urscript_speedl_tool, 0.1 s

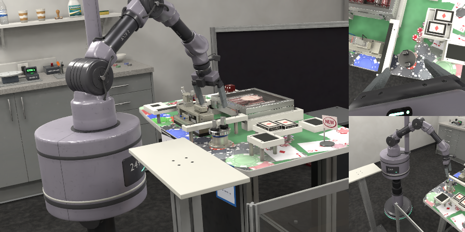R 122 495 1986, 21 95 23, 75 0 -66, 110. Camera 1552, -2 26 96, 100 8 0

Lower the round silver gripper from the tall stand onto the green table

halt
